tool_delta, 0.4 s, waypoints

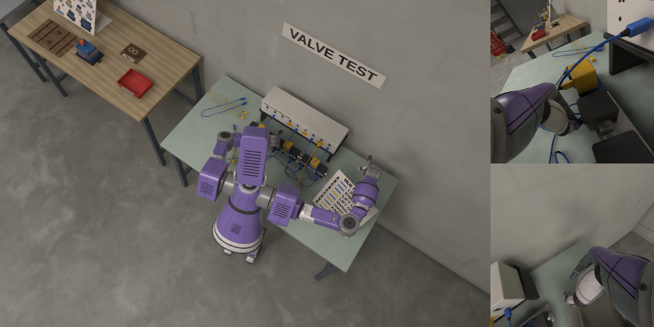R 681 1872 814, -40 79 47, 90 42 7, 14, tips 15 27 124, 15 68 125, 7 43 74, -10 40 66. L 173 2134 1094, 21 97 10, 86 -14 -50, 0, tips 14 -40 124, 17 -50 125, 6 -43 72, -10 -40 64. Base. Camera 2198, 2 91 41, 100 -2 0

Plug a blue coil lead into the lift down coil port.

R501501501500500500500t500500500i500500500m500500500r500500499 L509502502499501500501t502493498i502510496m500500498r500500498 B500500500
